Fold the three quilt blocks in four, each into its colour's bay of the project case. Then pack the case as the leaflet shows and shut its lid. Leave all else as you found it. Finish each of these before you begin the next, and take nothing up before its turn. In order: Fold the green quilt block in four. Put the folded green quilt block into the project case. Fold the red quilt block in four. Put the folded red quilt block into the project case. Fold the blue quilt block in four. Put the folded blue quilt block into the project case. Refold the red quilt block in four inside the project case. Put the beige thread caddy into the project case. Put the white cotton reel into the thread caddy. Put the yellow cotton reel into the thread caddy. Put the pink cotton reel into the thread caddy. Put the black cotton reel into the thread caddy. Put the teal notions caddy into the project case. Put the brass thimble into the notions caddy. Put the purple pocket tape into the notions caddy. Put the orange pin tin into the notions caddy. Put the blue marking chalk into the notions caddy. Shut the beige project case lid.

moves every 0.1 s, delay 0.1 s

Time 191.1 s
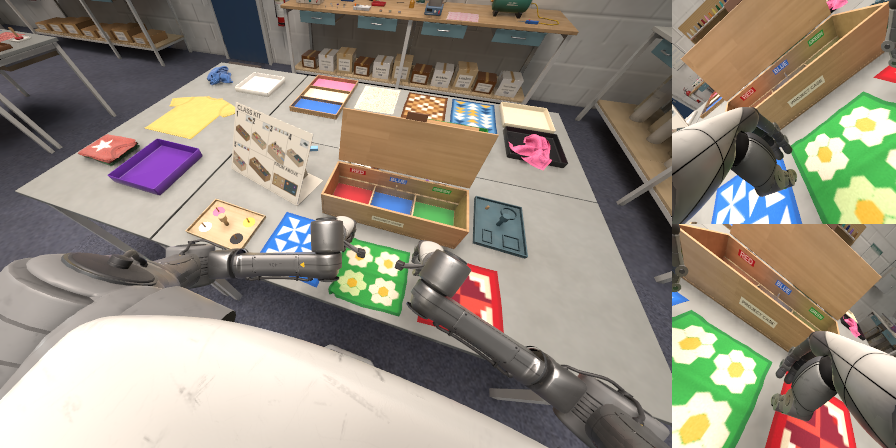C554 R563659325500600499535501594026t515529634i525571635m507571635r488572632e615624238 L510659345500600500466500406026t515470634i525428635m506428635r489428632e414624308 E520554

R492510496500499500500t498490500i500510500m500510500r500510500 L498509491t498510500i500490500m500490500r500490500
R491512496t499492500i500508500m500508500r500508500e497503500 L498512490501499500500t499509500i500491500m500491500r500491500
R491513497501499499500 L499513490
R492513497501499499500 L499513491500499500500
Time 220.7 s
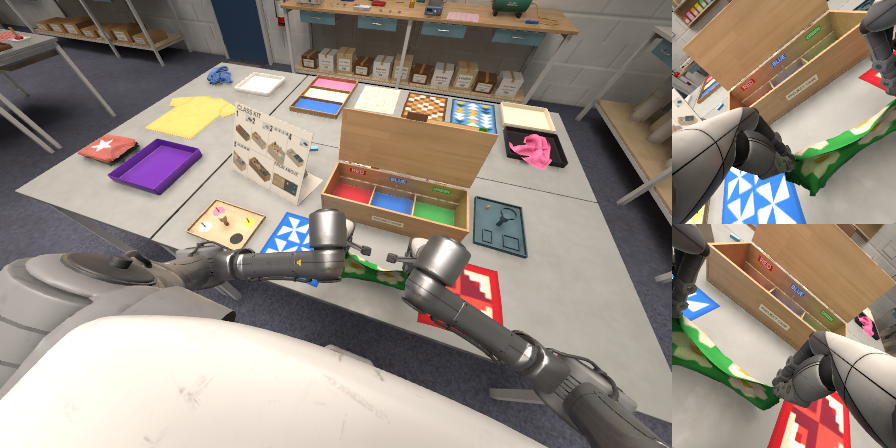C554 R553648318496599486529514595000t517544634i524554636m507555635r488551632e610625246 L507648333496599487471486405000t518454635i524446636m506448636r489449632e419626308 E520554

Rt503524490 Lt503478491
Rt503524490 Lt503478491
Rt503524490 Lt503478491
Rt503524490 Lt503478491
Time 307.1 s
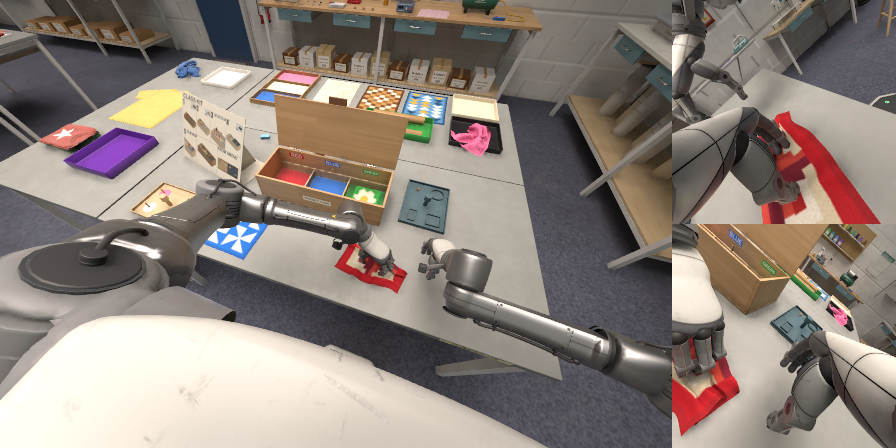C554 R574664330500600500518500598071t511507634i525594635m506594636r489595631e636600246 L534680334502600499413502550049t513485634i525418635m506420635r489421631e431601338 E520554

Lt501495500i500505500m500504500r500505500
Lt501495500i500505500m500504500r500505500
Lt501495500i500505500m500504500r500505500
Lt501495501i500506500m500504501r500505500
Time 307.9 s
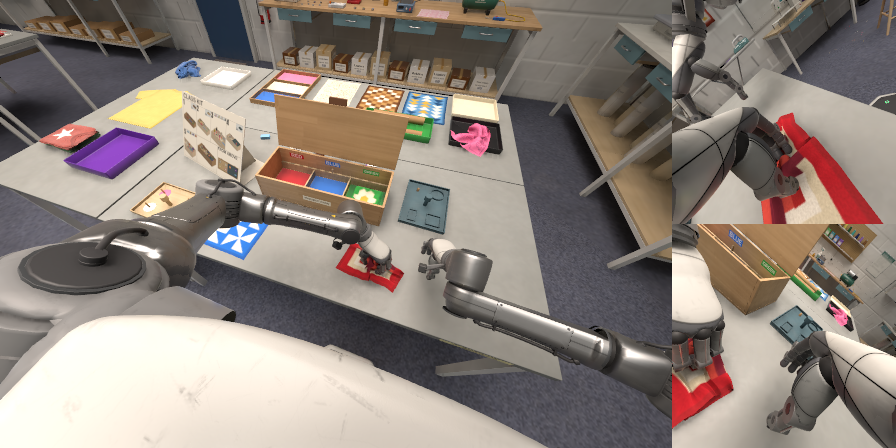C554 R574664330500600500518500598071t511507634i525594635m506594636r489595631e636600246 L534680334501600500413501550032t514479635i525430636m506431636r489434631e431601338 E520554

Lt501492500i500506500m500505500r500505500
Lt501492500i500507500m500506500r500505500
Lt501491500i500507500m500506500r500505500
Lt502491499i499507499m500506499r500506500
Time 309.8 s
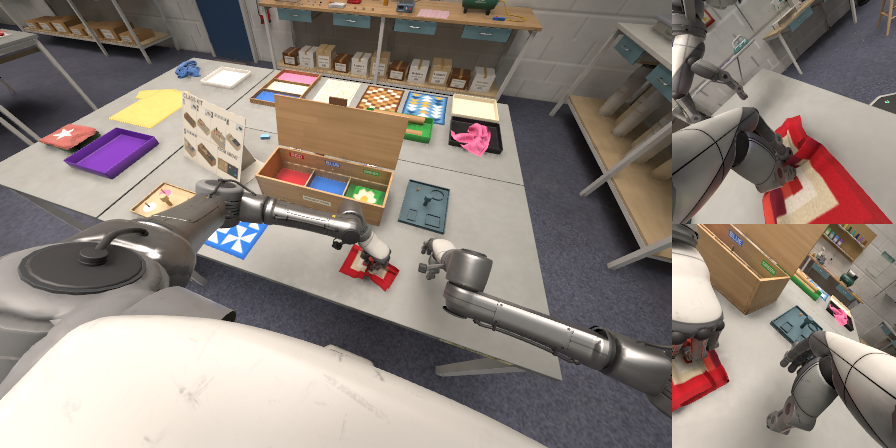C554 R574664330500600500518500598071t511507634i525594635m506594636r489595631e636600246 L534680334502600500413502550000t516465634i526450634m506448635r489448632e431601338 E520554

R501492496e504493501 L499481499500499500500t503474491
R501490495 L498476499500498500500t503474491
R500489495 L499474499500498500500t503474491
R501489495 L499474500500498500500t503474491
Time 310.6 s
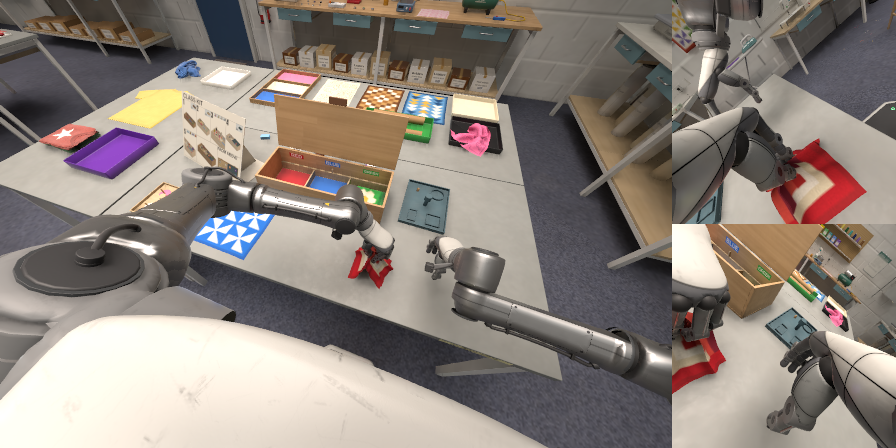C554 R576656326500600500519500598071t511507634i525594635m506594636r489595631e639595244 L533663334501600500411501545000t516464635i526450634m508447636r489448632e426594341 E520554

R501485495 L500474501500497500500t503474490i495511495
R500485496500501500500 L499474501500497501500t503474490e499485508
R500484496e505490503 L500474501500497501500t503473490
R500483496500501500500e505489504 L501475501500497500500t503473491
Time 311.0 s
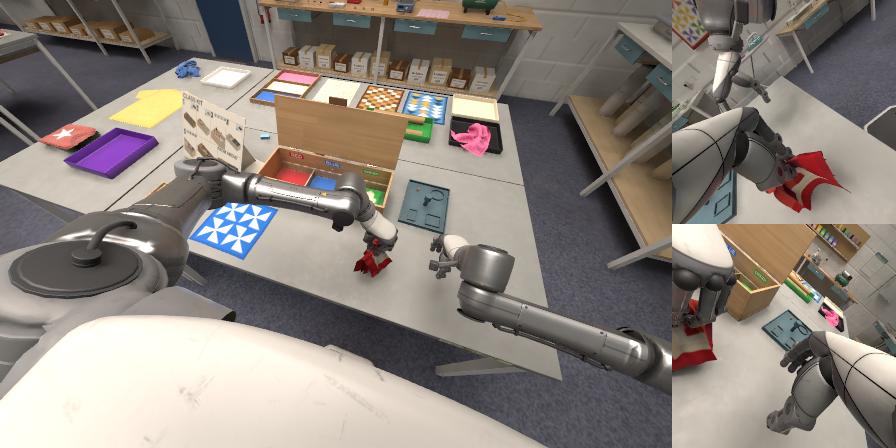C554 R576650325500600500520500598071t511507634i525594635m506594636r489595631e641593244 L533652335500600500409500541000t516464635i525450634m506448636r489448632e425589344 E520554

R500485496 L500479501t503473491
R499489497 L500484501500498500500t503473491
R499494498 L500491500t503473490
Lt503473490
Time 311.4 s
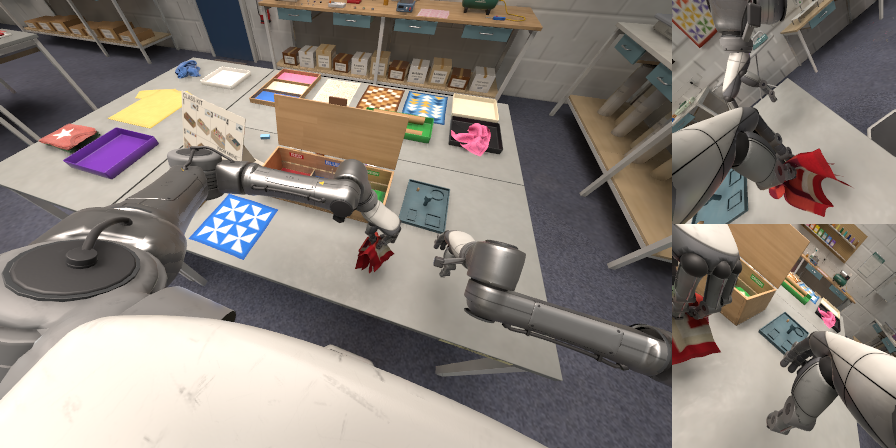C554 R576644324500600500521500598071t511507634i525594635m506594636r489595631e642589245 L534643336500600500407500538000t516464635i525449635m506448636r489448632e424584346 E520554

Lt503473490
Lt503473490
Lt503473490
Lt503473490
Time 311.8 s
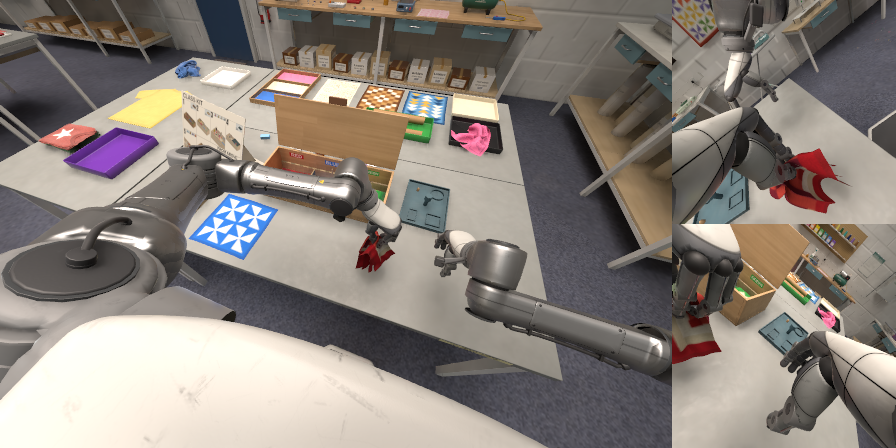C554 R576644324500600500521500598071t511507634i525594635m506594636r489595631e642589245 L534642336500600500407500537000t516464635i525449635m506448636r489448632e424584346 E520554

R498499499 Lt503473490
Lt503473490
Lt503473490
Lt503473490
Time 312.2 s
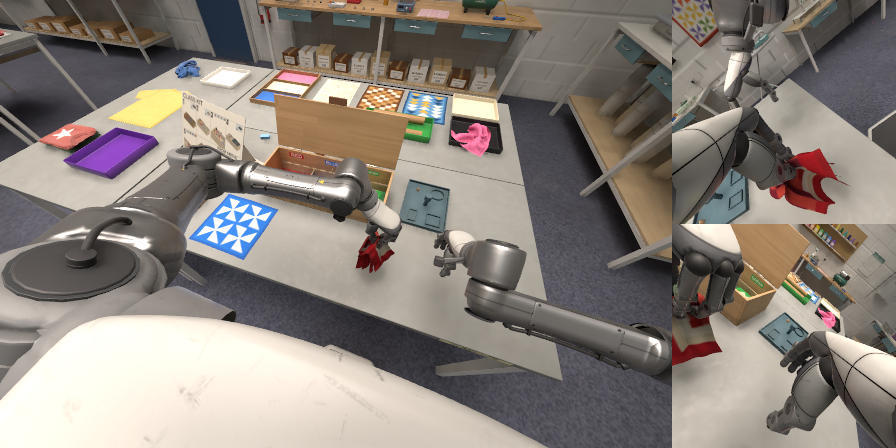C554 R576643324500600500521500598071t511507634i525594635m506594636r489595631e642589245 L534642336500600500407500537000t516464635i525449635m506448636r489448632e424584346 E520554

Lt503473490
Lt503473490
Lt503473490
Lt503473490
Lt503473490
Lt503473490
Lt503473490 B501504500
Lt503473490 B502512500
Lt503473490 B503521500
Lt503473490 B505530500
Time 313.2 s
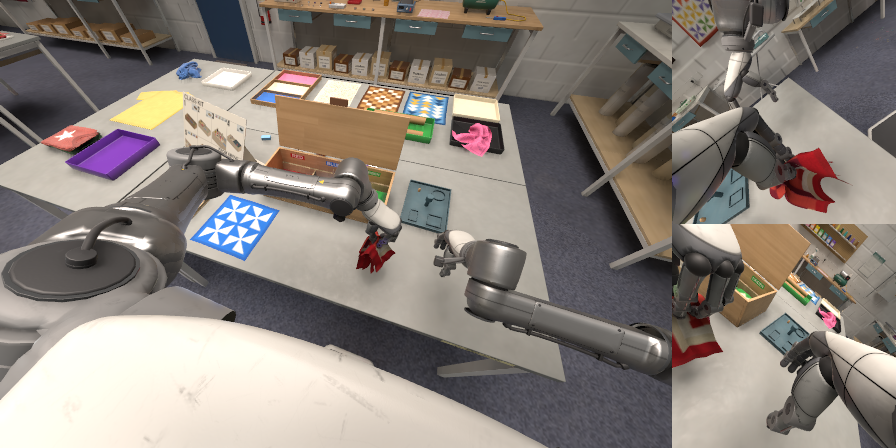C554 R575644324500600500521500598071t511507634i525594635m506594636r489595631e642589245 L533642336500600500407500537000t516464635i525449635m506448636r489448632e423584346 E520554

Lt503473490 B507538500
Lt503473490 B508546500
Lt503473490 B509553500
Lt503473490 B510558500
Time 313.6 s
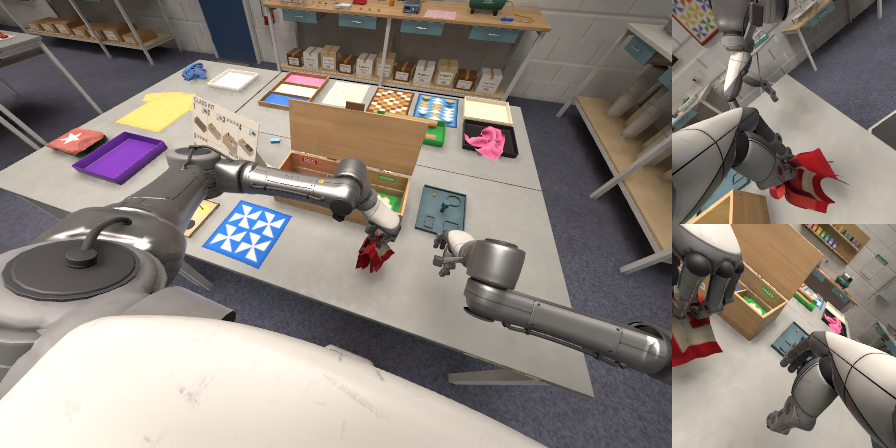C554 R576644324500600500521500598071t511507634i525594635m506594636r489595631e644589244 L533642336500600500407500537000t516464635i525449635m506448636r489448632e426584344 E520554

Lt503473490 B511563501
Lt503473490 B511566501
Lt503473490 B511568500
Lt503473490 B512570500
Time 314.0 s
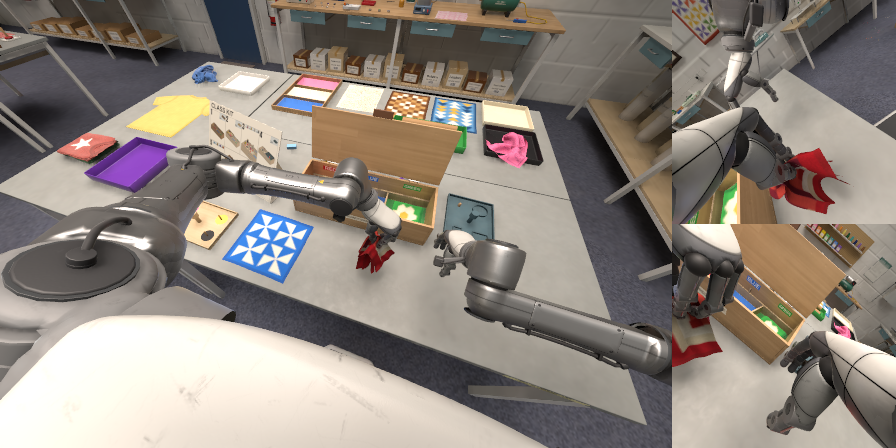C554 R576644324500600500521500598071t511507634i525594635m506594636r489595631e645589243 L534642336500600500407500537000t516464635i525449635m506448636r489448632e427584344 E520554

Lt503473490 B512569500
Lt503473490 B512567500
Lt503473490 B511563501
Lt503473490 B510559501
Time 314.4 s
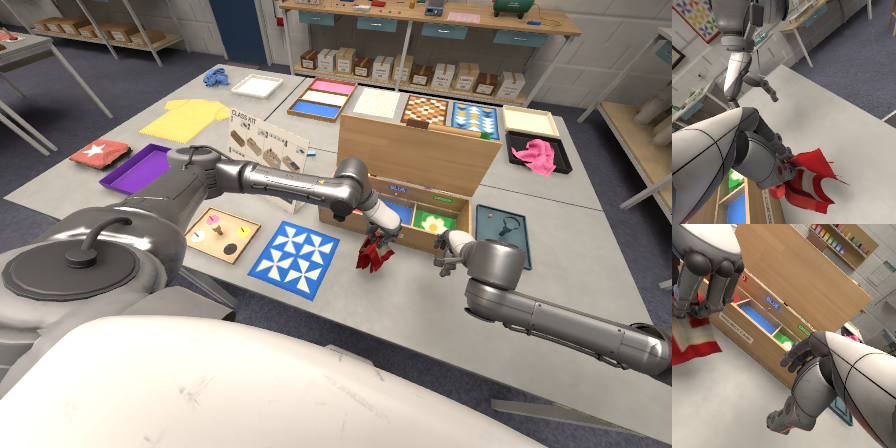C554 R576643323500600500521500598071t511507634i525594635m506594636r489595631e646589243 L534642336500600500407500537000t516464635i525449635m506448636r489448632e428584344 E520554

Lt503473490 B509554500
Lt503473490 B508548500
Lt503473490 B507541500
R501500498 Lt503473490 B506532500
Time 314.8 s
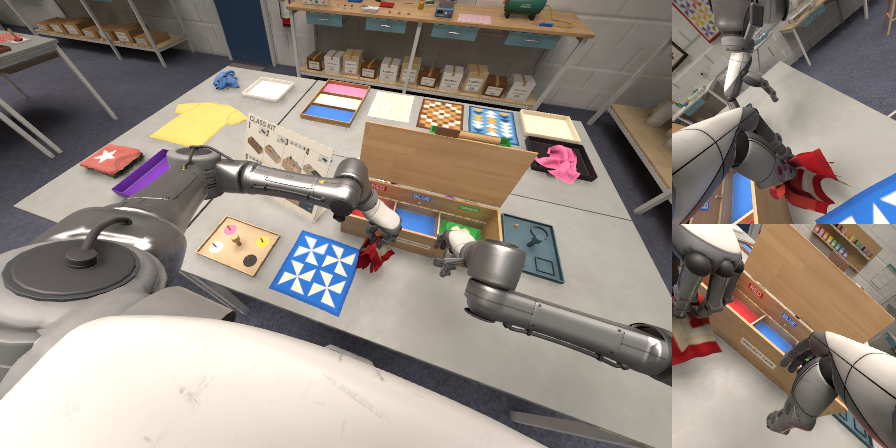C554 R576643323501600500521500598071t511507634i525594635m506594636r489595631e645589243 L534642336501600500407500537000t516464635i525449635m506448636r489448632e427584344 E520554

Lt503473490 B504523500
Lt503473490 B502514500
Lt503473490
Lt503473490
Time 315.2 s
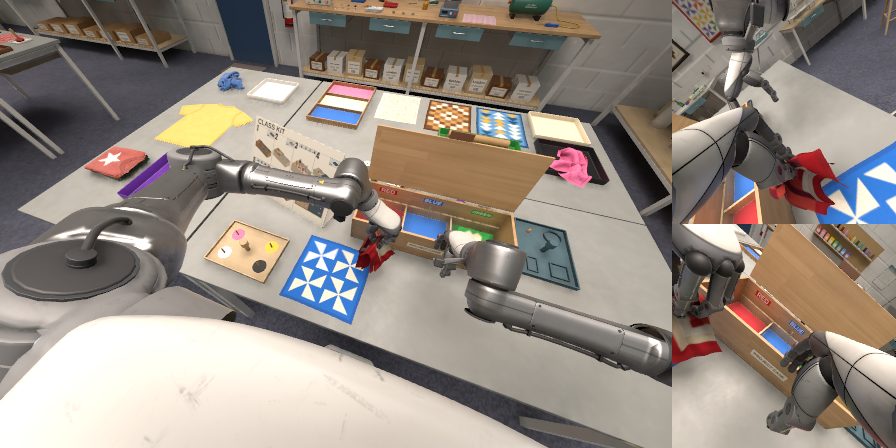C554 R577644323501600500521500598071t511507634i525594635m506594636r489595631e644589244 L534642335501600500407501537000t516464635i525449635m506448636r489448632e425584345 E520554

Lt503473490
Lt503473490
Lt503473490
Lt503473490
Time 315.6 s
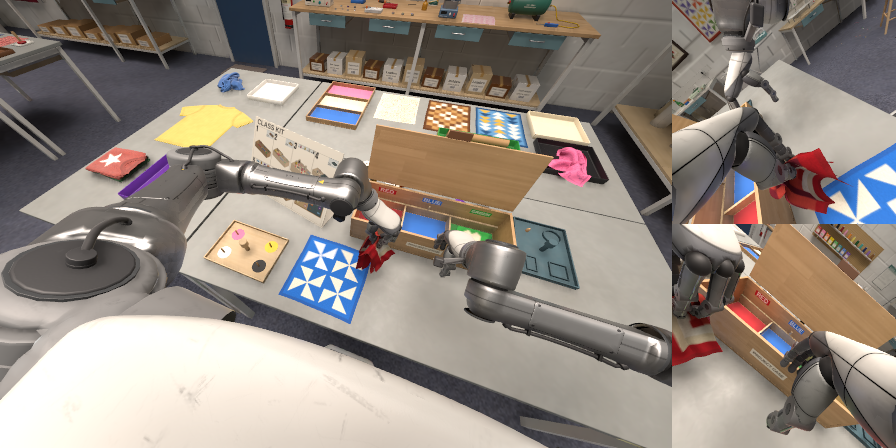C554 R576644324500600500521500598071t511507634i525594635m506594636r489595631e642589245 L534642336500600500407500537000t516464635i525449635m506448636r489448632e424584346 E520554

Lt503473490
Lt503473490
Lt503473490
Lt503473490
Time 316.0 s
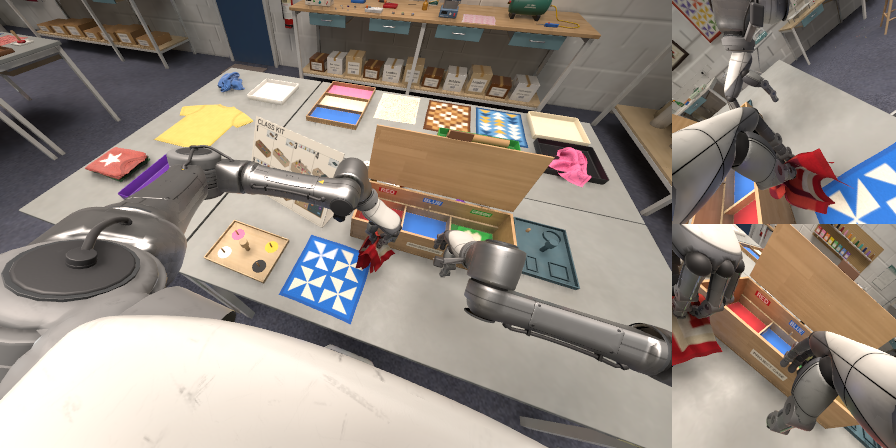C554 R576644323500600500521500598071t511507634i525594635m506594636r489595631e642589245 L534642336500600500407500537000t516464635i525449635m506448636r489448632e424584346 E520554

L499497499t503473490
L499487500501499502500t503473490
L499477501501499503500t503473490
L499469504502499505500t503473490
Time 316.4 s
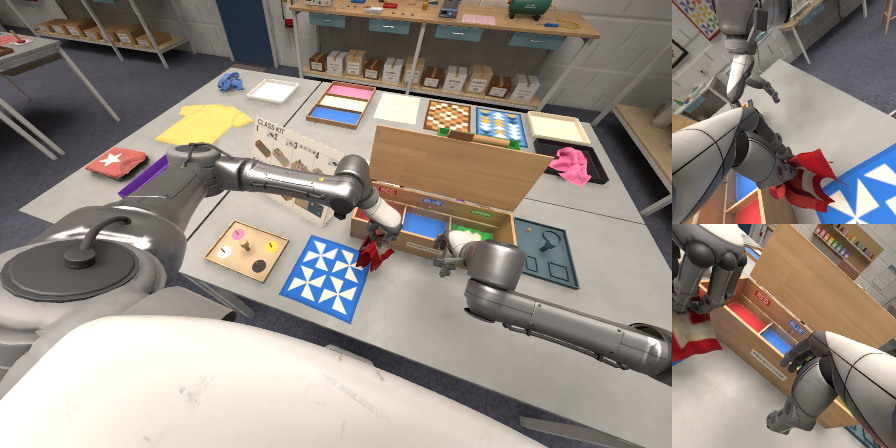C554 R576644323500600500521500598071t511507634i525594635m506594636r489595631e642589245 L534639336498600501407498537000t516464635i525449635m506448636r489448632e424583346 E520554

L499467506502498506500t503473490
L499470509502498506500t503473490
L500476512502499506500t503473490
L502481520502499506500t503473490
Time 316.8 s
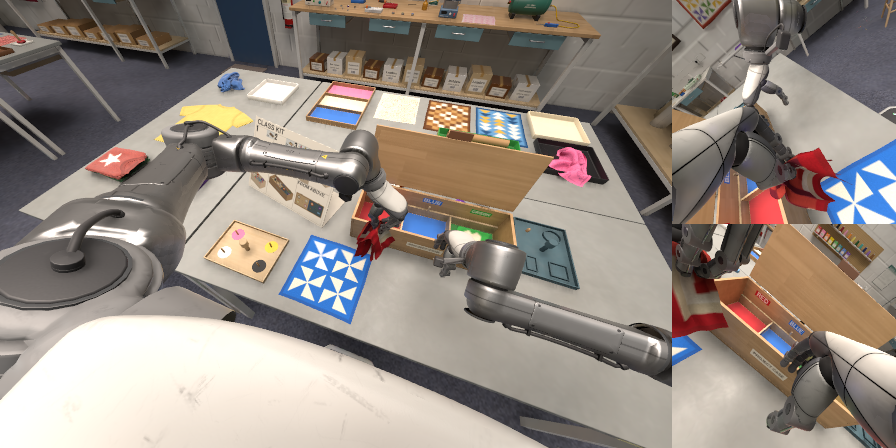C554 R576644323500600500521500598071t511507634i525594635m506594636r489595631e642589245 L533626340491599504407490534000t516464635i525449635m506448636r489448632e427573350 E520554

L504484527502499506500t503473490
L506487533502499507500t503473490
L507490536503499507500t503473490
L507494536503499506500t503473490
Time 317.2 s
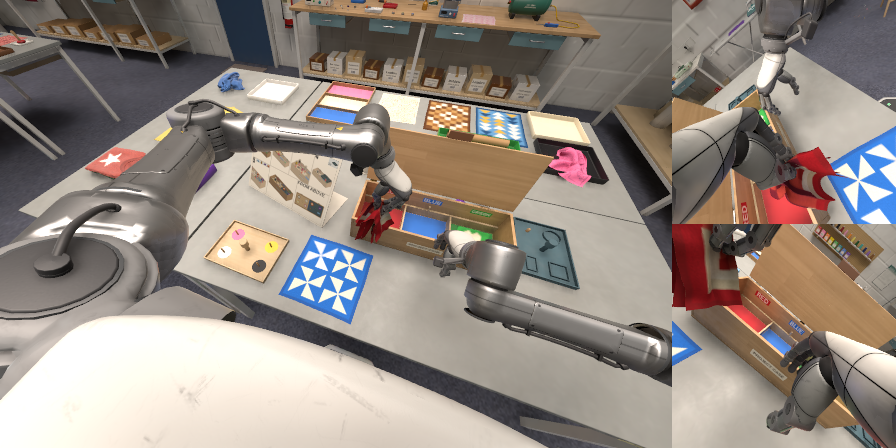C554 R576644323500600500521500598071t511507634i525594635m506594636r489595631e642589245 L535620352481598506408480532000t516464635i525449635m506448636r489448632e433565354 E520554

L508497534503500506500t503473490
L509500534503500506500t503473490
L510501534503500506500t503473490
L510502533503500505500t503473490
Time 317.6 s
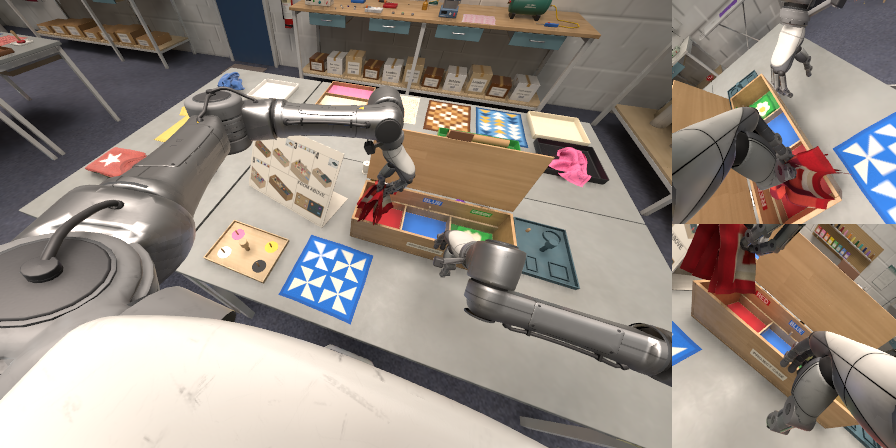C554 R576644323500600500521500598071t511507634i525594635m506594636r489595631e642589245 L538620368472596509410470531000t516464635i525449635m506448636r489448632e444561356 E520554

L509504530503500505500t503473490
L507508528503500506500t503473490
L504514524504500507500t503473490
L500523518504500508500t503473490
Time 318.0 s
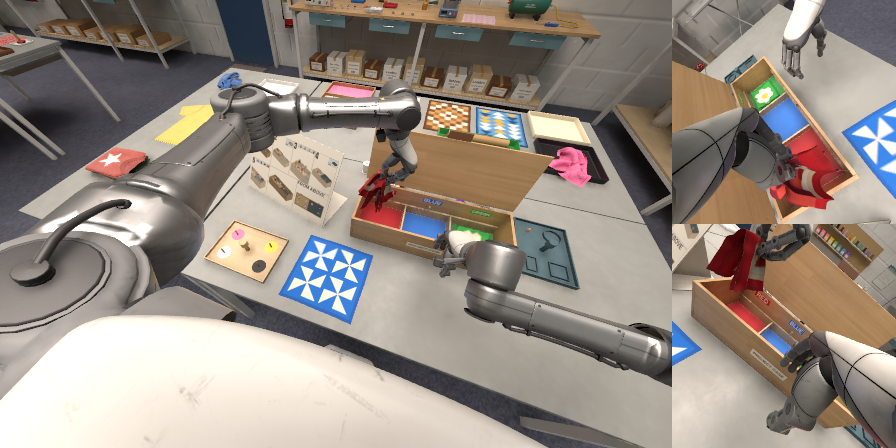C554 R576644323500600500521500598071t511507634i525594635m506594636r489595631e642589245 L542623381463592511413462530000t516464635i525449635m506448636r489448632e456559356 E520554

L497530512504500509500t503473490e525508495
L494534506504500510500t503473490e522510494
L493534502505500509500t503473490
L492534500504500507500t503473490
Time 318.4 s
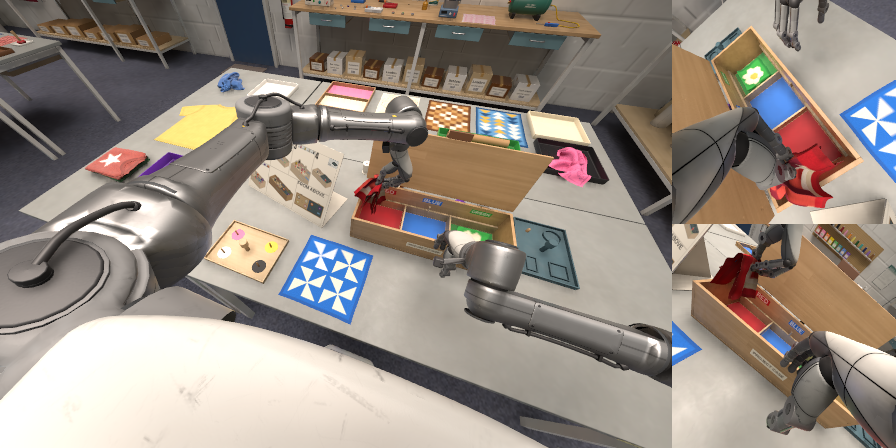C554 R576644323500600500521500598071t511507634i525594635m506594636r489595631e642589245 L540636386451586516419449528000t516464635i525449635m506448636r489448632e466562354 E520554

L492532501503500505500t503473490
L492526501502500503500t503473490
L493519500501500502500t503473490
L495509500t503473490
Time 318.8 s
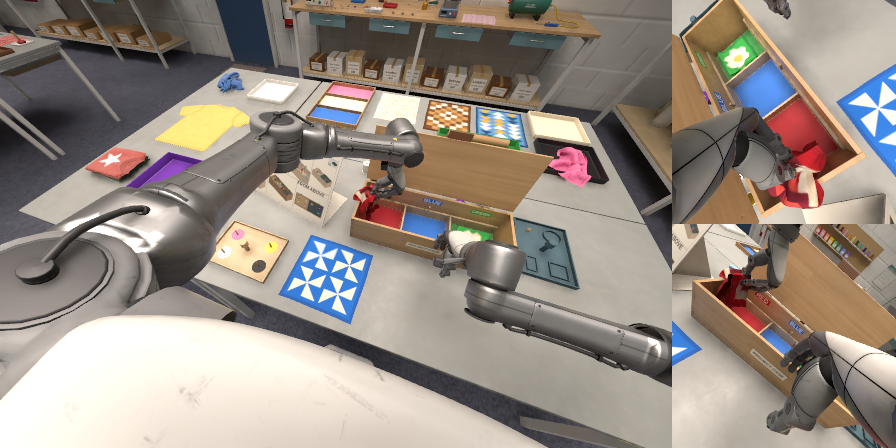C554 R576644323500600500521500598071t511507634i525594635m506594636r489595631e642589245 L537648387445581518423442526000t516464635i525449635m506448636r489448632e470569352 E520554

L498502499501501500500t503473490
Lt503473490
Lt503473490
Lt503473490
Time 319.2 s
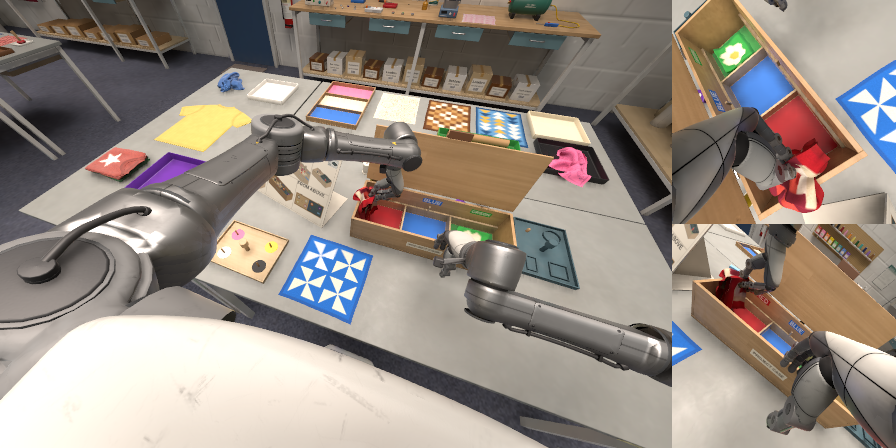C554 R576644323500600500521500598071t511507634i525594635m506594636r489595631e642589245 L537650388445581519423441526000t516464635i525449635m506448636r489448632e470570351 E520554

Lt503473490
L497499499t503473490
Lt503473490
Lt503473490
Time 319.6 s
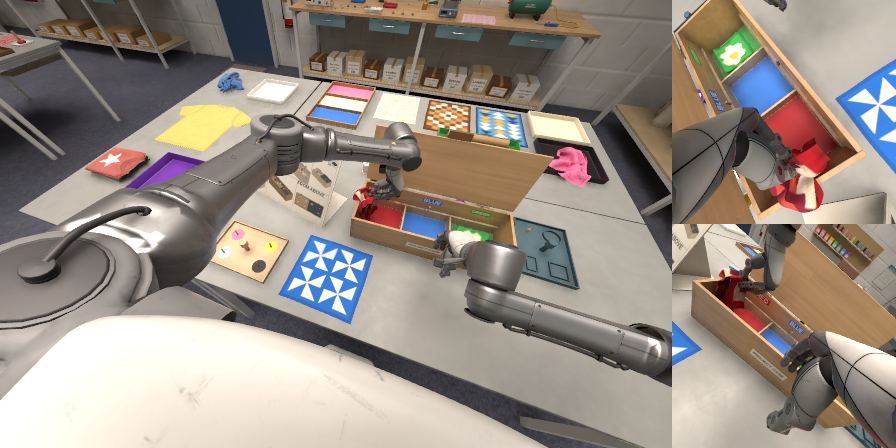C554 R576644323500600500521500598071t511507634i525594635m506594636r489595631e642589245 L536650388445581519423441526000t516464635i525449635m506448636r489448632e469570351 E520554

Lt503473490
Lt503473490
Lt503473490
Lt503473490
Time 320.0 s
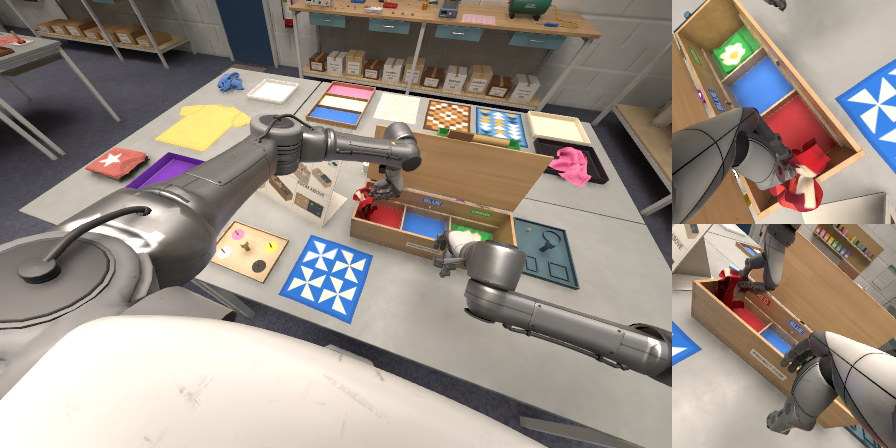C554 R576644323500600500521500598071t511507634i525594635m506594636r489595631e642589245 L536650387445581519423441526000t516464635i525449635m506448636r489448632e469570352 E520554

Lt503473490
Lt503473490
L498501499t503473490
L499506499t503473490
L501510498t503473490
L502513498t503473490
L504513497t503473490
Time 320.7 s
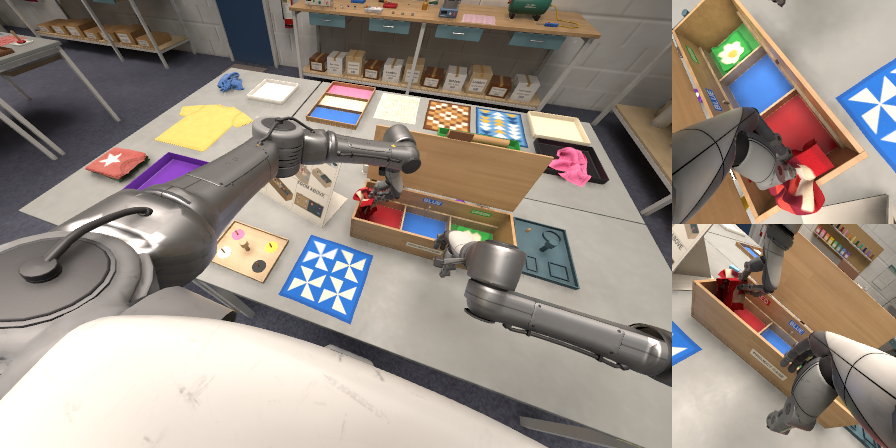C554 R576644323500600500521500598071t511507634i525594635m506594636r489595631e642589245 L536652387445581519423441526000t516464635i525449635m506448636r489448632e470572351 E520554

L505512497500500498500t503473490
L507511496500500497500t503473490
L508511496499500497500t503473490
L509510495499500496500t503473490
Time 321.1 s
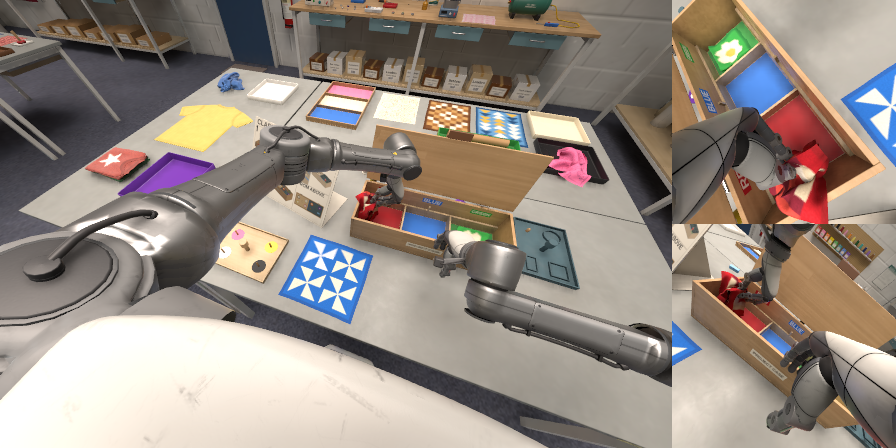C554 R576644323500600500521500598071t511507634i525594635m506594636r489595631e642589245 L539658386446582518422443526000t516464635i525449635m506448636r489448632e473575349 E520554

L510510495499500495500t503473490
L509510496499500495500t503473490
L508510496499500495500t503473490
L507509495499500496500t503473490
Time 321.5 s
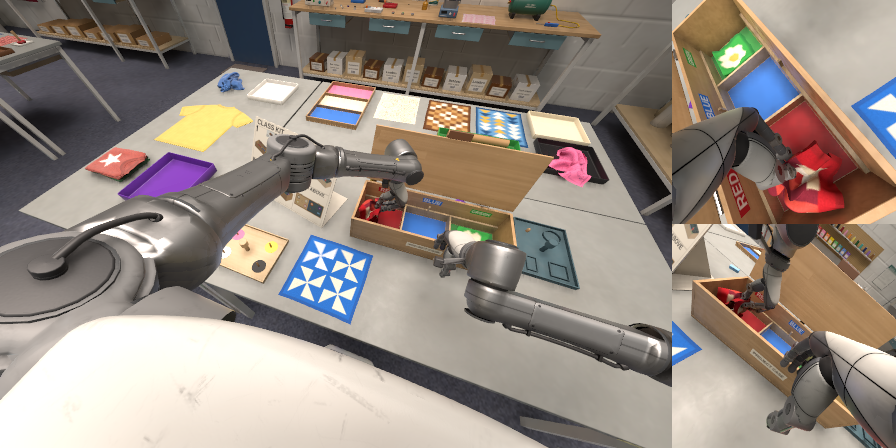C554 R576644323500600500521500598071t511507634i525594635m506594636r489595631e642589245 L544663385451586517419448527000t516464635i525449635m506448636r489448632e476579347 E520554

L505507496499500496500t503473490
L502503498t503473490
Lt503473490
L499499499t503473490
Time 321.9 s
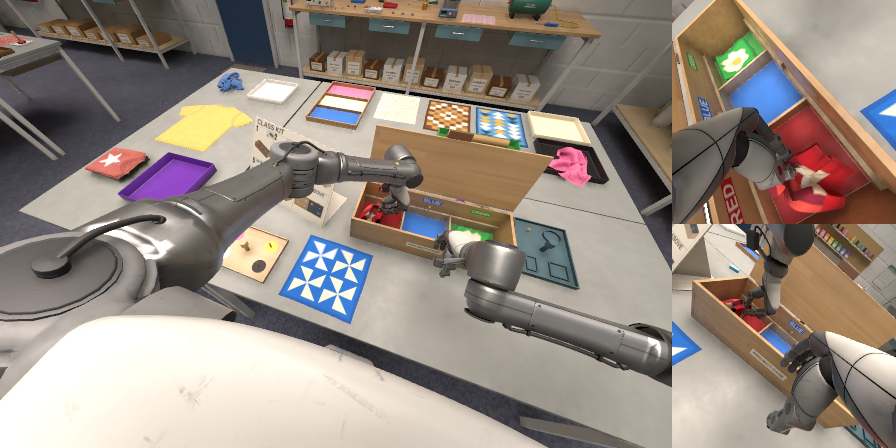C554 R576644323500600500521500598071t511507634i525594635m506594636r489595631e642589245 L547667384455588515416453528000t516464635i525449635m506448636r489448632e477582345 E520554

Lt503473490
Lt503473490
L499500498499500499500t503473490
L501503498499500498500t503473490
L503505497499500497500t503473490
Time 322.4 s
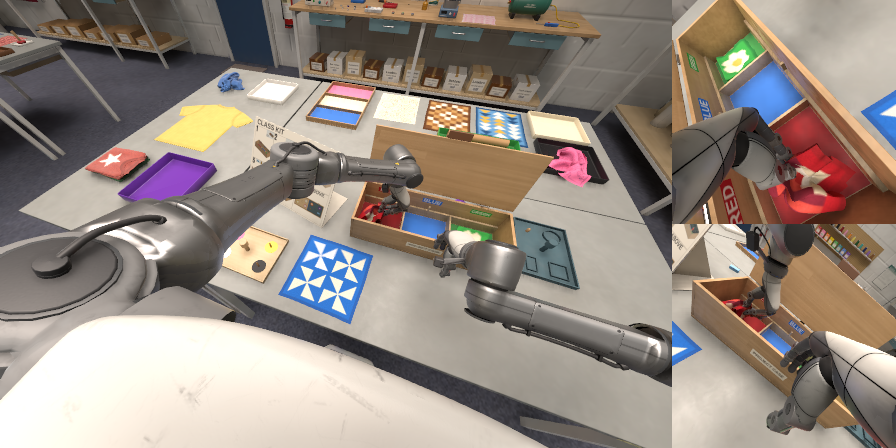C554 R576644323500600500521500598071t511507634i525594635m506594636r489595631e642589245 L547667384456589515416454528000t516464635i525449635m506448636r489448632e477582345 E520554

L504507497499500496500t503473490
L504508497499500495500t503473490
L504508497499500495500t503473490e506504497
L505507497498500495500t503473490
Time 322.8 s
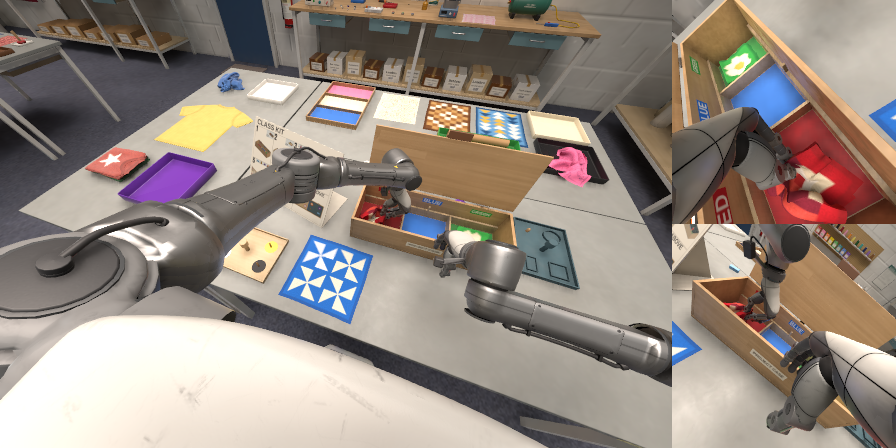C554 R576644323500600500521500598071t511507634i525594635m506594636r489595631e642589245 L550671383461591513413459529000t516464635i525449635m506448636r489448632e478584344 E520554

L505507497498500494500t503473490
L504507497498500494500t503473490
L502505497499500495500t503473490
L501503497499500496500t503473490
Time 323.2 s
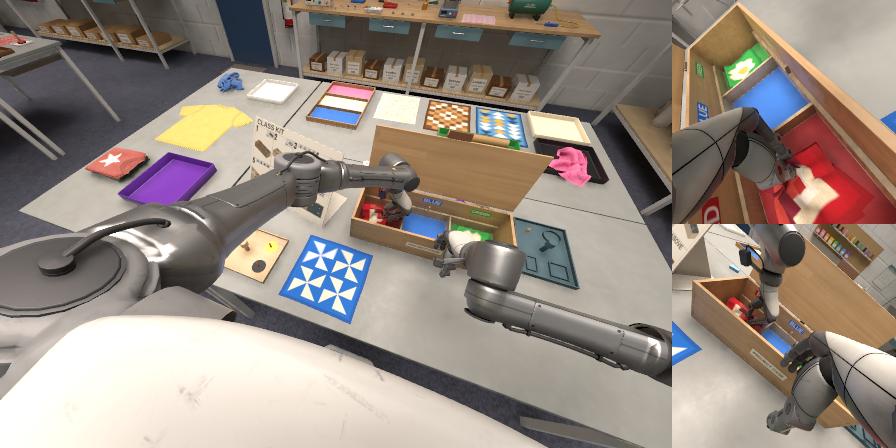C554 R576644323500600500521500598071t511507634i525594635m506594636r489595631e642589245 L553674382469594510411467530000t516464635i525449635m506448636r489448632e479586343 E520554

Lt503473490
Lt503473490
Lt503473490
Lt503473490
Lt503473490
Lt503473490
Lt503477491i497509496m500505496r500498500
L499498499500500498500t501489496i500496500m500495498r500491500
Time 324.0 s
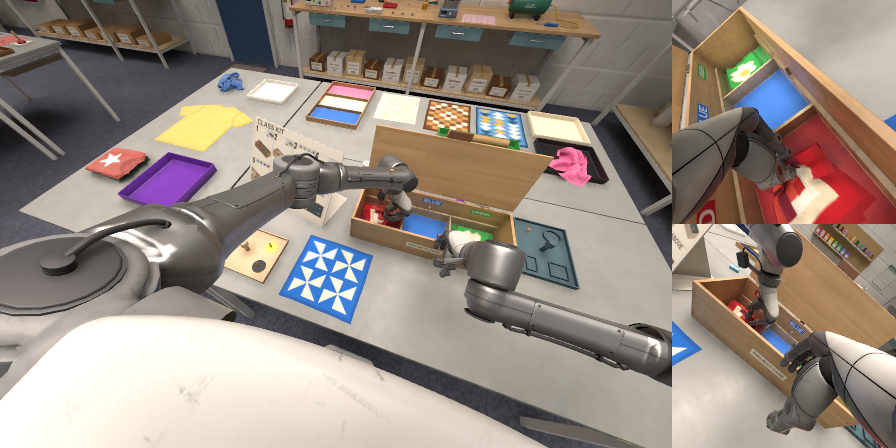C554 R576644323500600500521500598071t511507634i525594635m506594636r489595631e642589245 L553675381471595510410469531000t516464635i525449635m506448636r489448632e478587342 E520554

L499498500499500497500t500502499i500484501m500487499r500484500
L498498500499500497500t499506500i501482502m500485500r500488500
L498498499499500497500t498510501i500482500m500486501r500490500
L499499498499500497500t499505500i500492499m500484501r500494500
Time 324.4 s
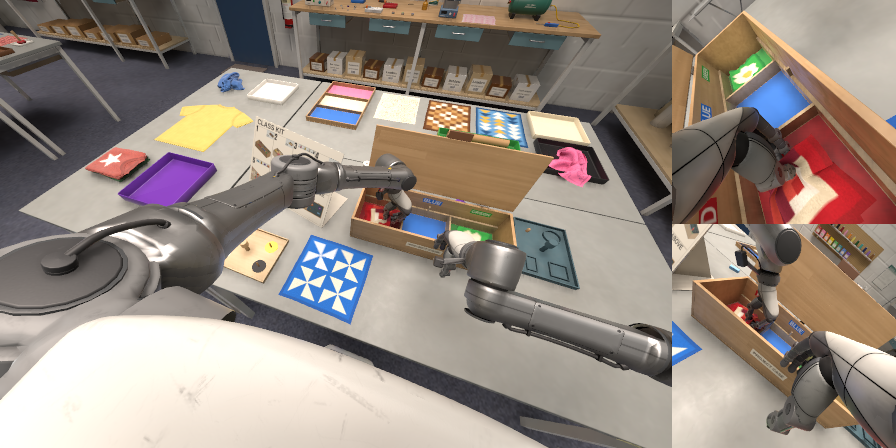C554 R576644323500600500521500598071t511507634i525594635m506594636r489595631e642589245 L553675382474596509409472531010t516464634i525437636m506440634r489435632e477588343 E520554

L500500498499500497500m500485502
L501499497499500498500m500485503
L502499496499500499500m500486503
Lm500486503
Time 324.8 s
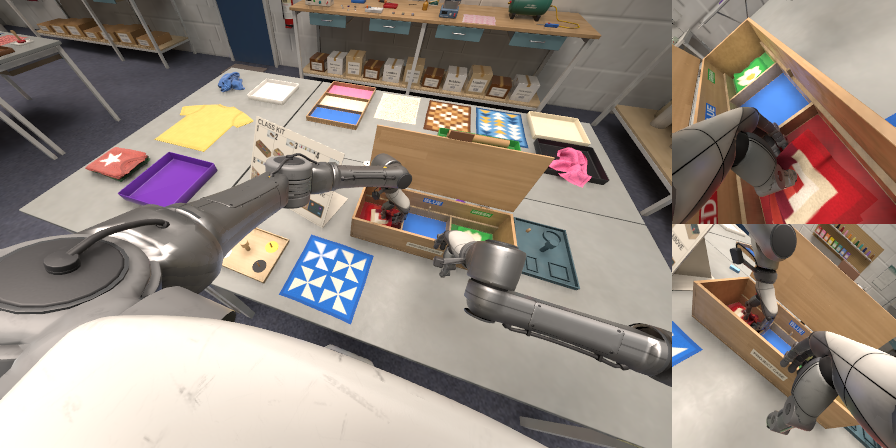C554 R576644323500600500521500598071t511507634i525594635m506594636r489595631e643589245 L553675382478597507408477531022t515469634i525429635m506433633r489429632e474588343 E520554

L503500497500501500500
Lm500486503
hold
hold
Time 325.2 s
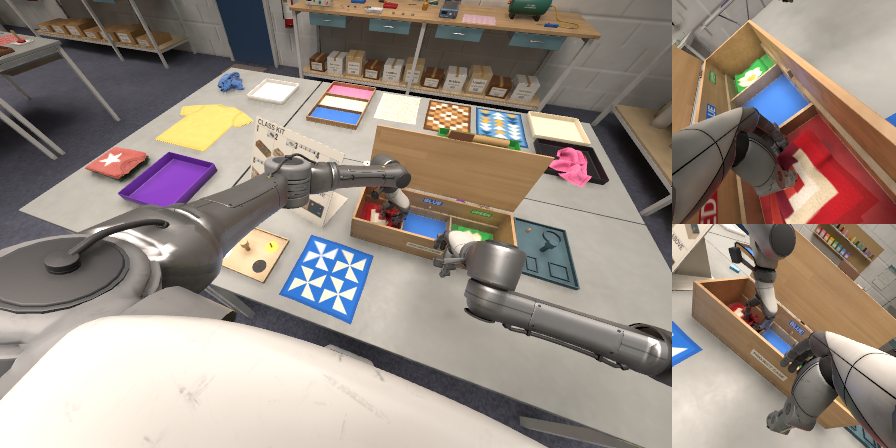C554 R576644323500600500521500598071t511507634i525594635m506594636r489595631e643589245 L553675382479598507408478531023t515469634i525429635m506431634r489429632e474589343 E520554

hold
Lm501488502
Lm501489503
L504499496499500498500
L507498494498500495500
